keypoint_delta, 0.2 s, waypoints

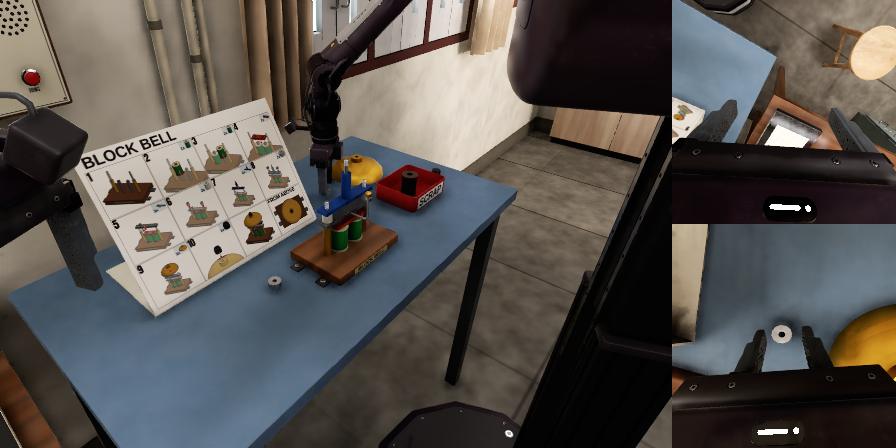R -28 530 985, 0 100 0, 22 0 98, 43. L -219 224 205, 0 100 0, -29 0 -96, 110. Base. Camera 1382, 0 56 83, 100 0 0

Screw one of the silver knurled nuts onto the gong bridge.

R501512498 L500500500 B500500500
